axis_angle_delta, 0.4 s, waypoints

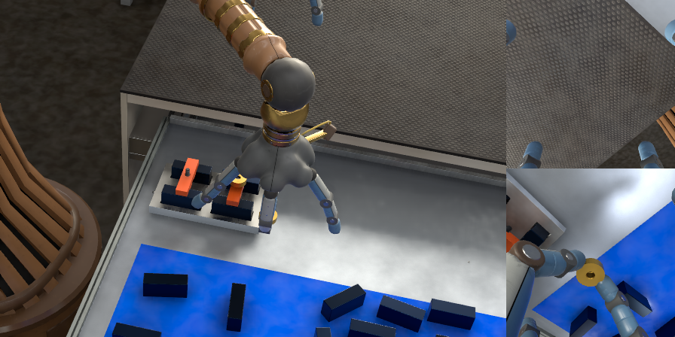R 823 -278 102, -1 0 -100, 18 -98 0, 24, tips 0 -22 177, 116 0 177, -1 22 177, -124 0 174. L 671 94 276, 0 0 -100, 0 -100 0, 195, tips 0 110 179, 110 0 179, 0 -110 179, -110 0 179. Camera 1051 -1281 1147, -19 71 -68, 94 33 8

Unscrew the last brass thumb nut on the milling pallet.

right position: 1.3 -0.6 -4.9; rotation: 0.18 -0.27 -0.95 1.4; gripper: 0.9; thumb: 0.0 2.7 -1.8; index: 0.0 0.0 0.0; middle: 0.0 -3.9 -2.9; ring: -0.4 0.0 -0.3
left position: 0.0 0.0 0.0; rotation: 0.95 0.16 0.27 0.1
